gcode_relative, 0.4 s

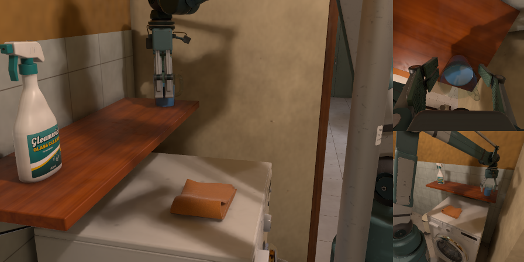R 813 180 1107, 0 0 -100, 91 -42 0, 114. Camera -427 777 1371, 82 -49 -29, -51 -86 -1

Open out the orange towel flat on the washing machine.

G91 G1 X0.0 Y-0.1 Z26.0
